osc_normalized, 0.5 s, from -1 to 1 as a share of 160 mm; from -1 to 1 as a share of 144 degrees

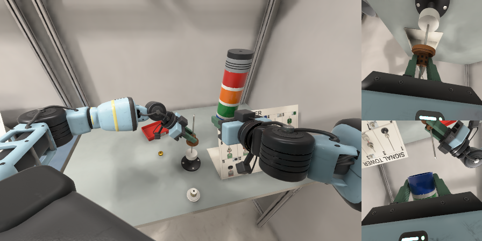R 509 63 363, 76 56 -34, -60 80 -1, 55. L 569 179 183, 33 -64 -69, 89 45 0, 24. Base. Head 25 37. Camera 135 37 622, 72 33 -61, 42 -91 0

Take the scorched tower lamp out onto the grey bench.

[0.000, 0.000, 0.000, 0.000, 0.000, 0.000, 0.19, 0.000, 0.000, 0.560, 0.000, 0.000, 0.000, 1.00, 0.000, 0.000, 0.000, 0.000, 0.000]
